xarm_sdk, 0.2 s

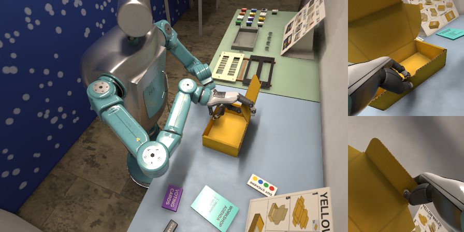R 560 -81 1016, 65 -5 -76, 76 11 64, 7, tips 20 64 113, 21 85 126, 4 87 125. L 431 32 830, -6 -34 -94, -98 19 -1, 0, tips 15 -40 124, 24 -52 125, 2 -50 125. Base. Camera 577 -598 1590, -33 57 -75, 91 39 -11
right.set_servo_cartesian([560.3, -81.4, 1016.4, 140.0, 6.2, 93.3])
right.set_gripper_position(62)
right.move_thumb(20.3, 63.9, 113.2)
right.move_index(21.0, 85.2, 125.7)
right.move_middle(3.9, 86.6, 125.0)
left.set_servo_cartesian([430.6, 31.9, 830.5, -179.7, -20.1, -101.2])
left.set_gripper_position(0)
left.move_thumb(15.4, -39.6, 124.0)
left.move_index(24.2, -51.9, 124.5)
left.move_middle(2.0, -50.3, 124.6)
base.move(0.0, 0.0, 0.0)

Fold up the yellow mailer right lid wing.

right.set_servo_cartesian([562.7, -81.9, 1012.9, 135.2, 7.1, 92.7])
right.set_gripper_position(0)
right.move_thumb(20.3, 69.2, 109.7)
right.move_index(21.1, 83.2, 126.2)
right.move_middle(4.0, 86.3, 125.0)
left.set_servo_cartesian([430.5, 31.8, 824.0, -180.3, -20.0, -101.0])
left.move_thumb(13.9, -70.6, 108.3)
left.move_index(20.1, -38.9, 118.6)
left.move_middle(4.9, -41.3, 119.7)
